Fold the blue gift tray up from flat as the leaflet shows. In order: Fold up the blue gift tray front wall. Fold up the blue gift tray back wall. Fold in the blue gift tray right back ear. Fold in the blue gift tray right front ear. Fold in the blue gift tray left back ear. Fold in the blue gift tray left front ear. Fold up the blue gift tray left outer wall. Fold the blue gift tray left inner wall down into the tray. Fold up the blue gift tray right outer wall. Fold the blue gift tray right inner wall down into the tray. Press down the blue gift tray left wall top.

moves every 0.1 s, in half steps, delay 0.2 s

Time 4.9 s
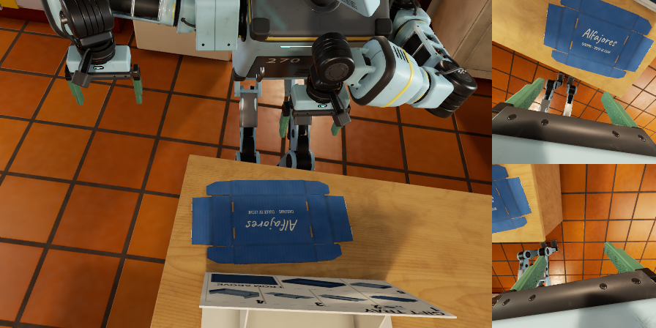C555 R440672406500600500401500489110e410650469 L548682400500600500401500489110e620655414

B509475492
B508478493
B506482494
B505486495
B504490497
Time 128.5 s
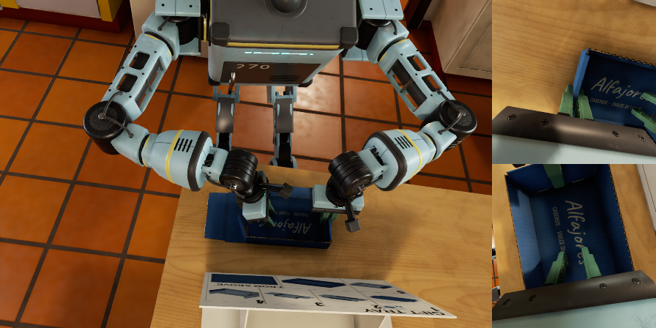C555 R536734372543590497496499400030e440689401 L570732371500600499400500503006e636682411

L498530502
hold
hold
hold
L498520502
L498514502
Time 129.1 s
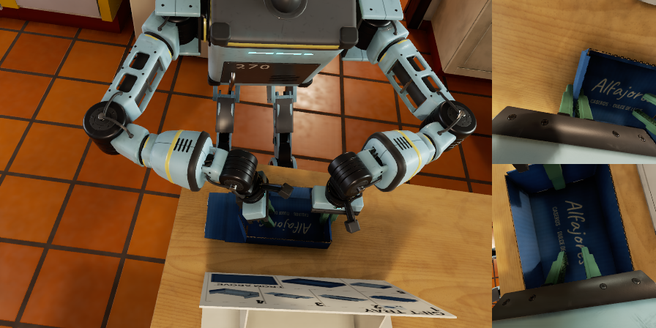C555 R536734372543590497496499400030e440689401 L570733371500600499400500503006e636682412

L498508502
L498504502
L500500500502500498500
R500524502 L502498500502500496514
L506498500502500492504
L508500498502500490500
L506502498500500492500
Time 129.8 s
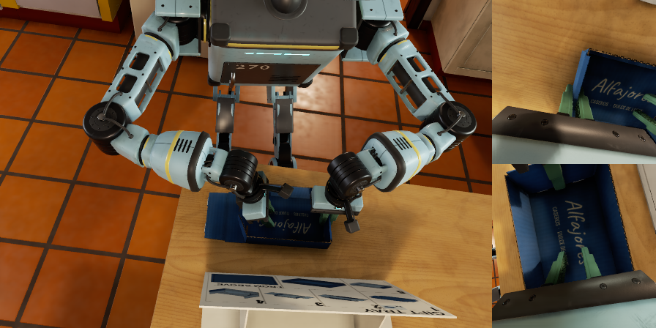C555 R536734372543590498496499400030e440689401 L570733371501600499400501503014e636682411

L506504498500500494505
hold
hold
L502504498
L502504498e500492500
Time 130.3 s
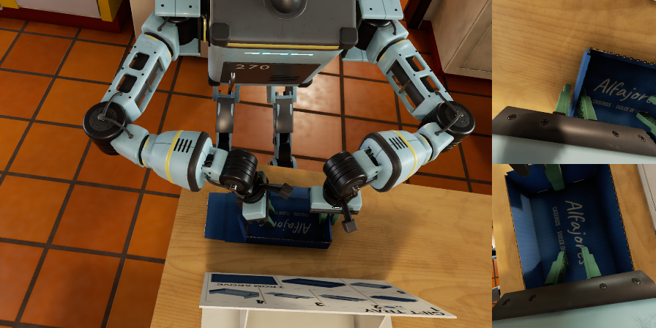C555 R536734372543590498496499400030e440689401 L571733371507600500400507504015e634681410

hold
hold
hold
hold
L504500496500504498506
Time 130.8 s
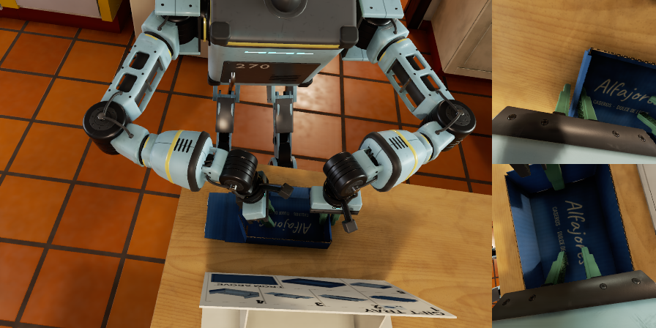C555 R536734372543590498496499400030e440689401 L571733371507600500400507504015e634680410

L506498496500510494513
L506496494498518490500
L504496494499526488507
L504496494499530488500
L502494494497532486507
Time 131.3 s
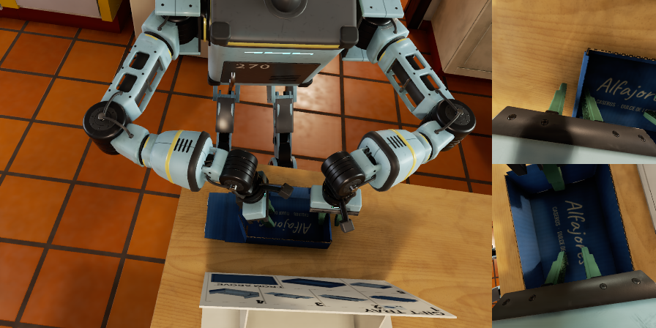C555 R536734372543590498496499400030e440689401 L572732371512599498402512513034e633679410

L504492492495534484500
L502490492495532484507
L502488490493532484500
L500488490491532484506
L498488492491532484500
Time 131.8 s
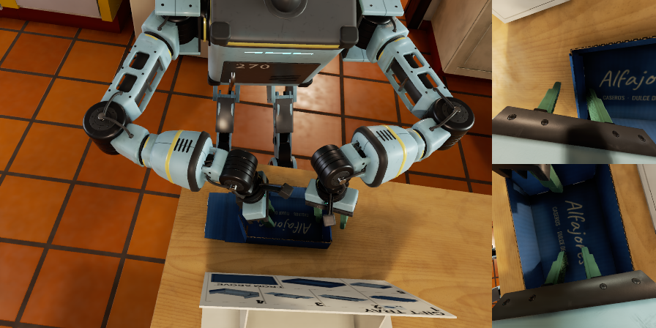C555 R536734372543590498496499400030e440689401 L572730370524597489412526541049e630676408

L496488492491532484504
L496486492489534485500e496476498
L498490492489532485500
L496490494487532487500
L494494498487532487500
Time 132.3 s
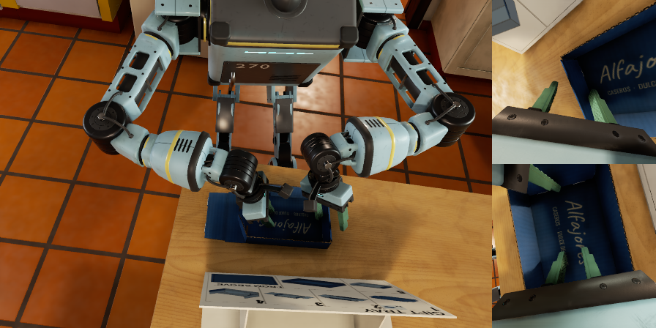C555 R536734372543590498496499400030e440689401 L572726368531590471433543561060e628671407

L494496498488534491500
L492498496492536494500
L494502498496538496500
L494504498500538498500
L494504498500536500500e529490513
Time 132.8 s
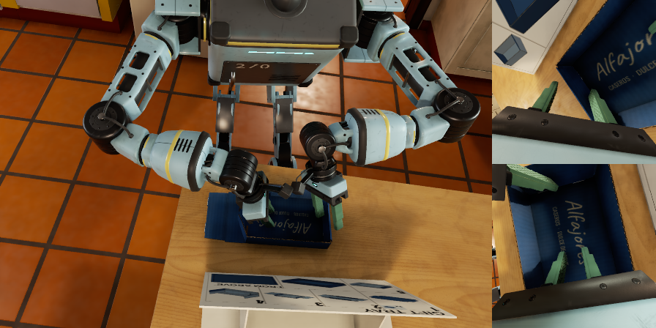C555 R536734372543590498496499400030e440689401 L570725368527584453459554573060e630668408

L494502498500532500500
L496502500502528500500
L498504500502524500500
L498504498500518500500
L500502498500512500500
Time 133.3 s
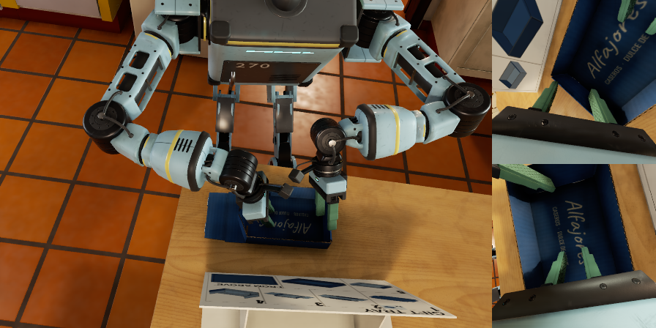C555 R536734372543590498496499400030e440688401 L568725368512584447483554582060e636667411

L500502498
hold
hold
hold
L502504498
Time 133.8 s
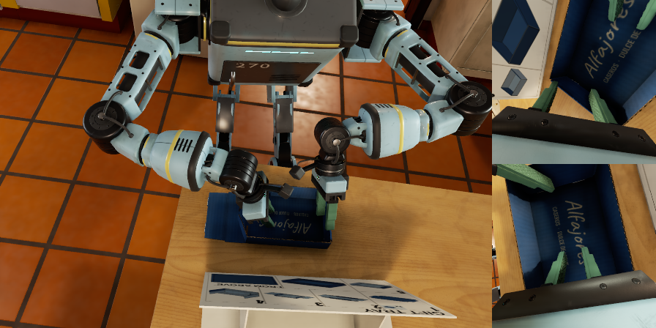C555 R536734372543590498496499400030e440688401 L568725368508584446489555583060e638667412

L504506498502500500500
L504506498
L504506498
L504508498
L506510498
L506510496
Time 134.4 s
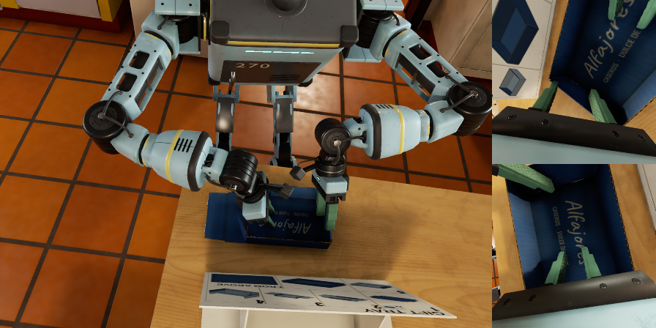C555 R536734372543590498496499400030e440688401 L568725368507584446489554583059e639667412

L506510496
L506510498
L504510498
L504512498
L504514498
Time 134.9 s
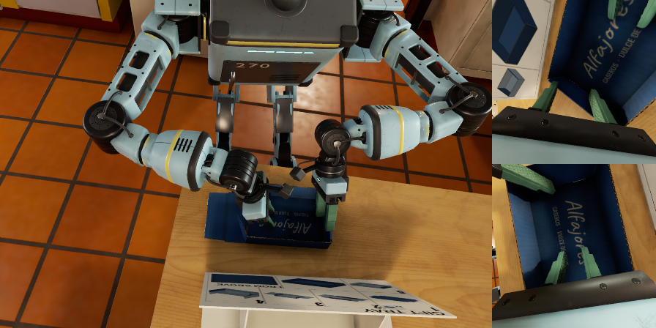C555 R536734372543590498496499400030e440688401 L568726368507584446489554583060e639668412

L504516498
L504516496
L504518496
L504520496
L504522496
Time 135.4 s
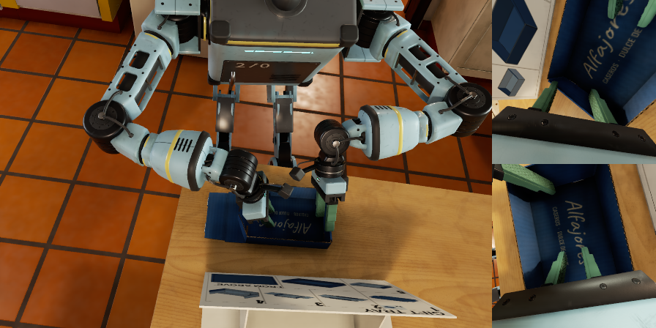C555 R536734372543590497496499400030e440688401 L568727368507583445489555583060e639668412

L504522496
L504522496
hold
hold
hold
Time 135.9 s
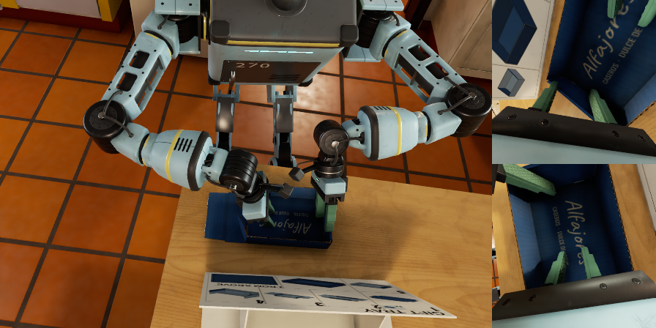C555 R536734372543590497496499400030e440688401 L568727368507583444490556582060e639669412

hold
L504522496
hold
L506524496
L506526496
L506528498
L506530498
R500526502 L506532498
L506534500
hold
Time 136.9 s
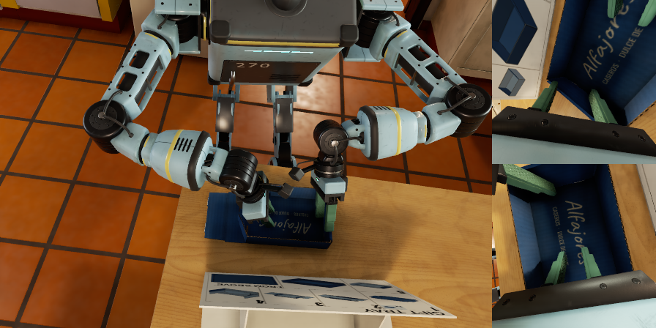C555 R536734372543590497496499400030e440688401 L568727368507582443490557581061e639669412

L506536502
hold
hold
L506528500
L504520500514498499500
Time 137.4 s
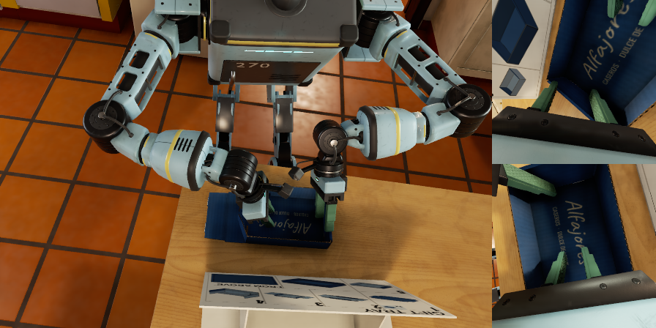C555 R536734372543590497496499400030e440688401 L568728368507581442490559580061e639669412

L504514500514494493500
L504510500513490487500
L504508498511486480500e457486478
L504506498509484478500
R498524502 L504506498507484478500
